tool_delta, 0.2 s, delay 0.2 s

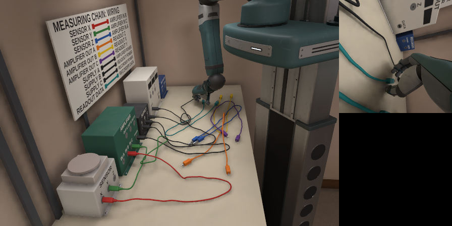R 125 547 1236, 24 83 51, -75 -17 64, 37, tips 15 21 124, 24 73 126, 6 73 125. Base. Camera 567, -4 44 90, 100 9 0

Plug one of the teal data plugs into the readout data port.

R503500504500500500496t501503500i500498500m500498500 B500500500
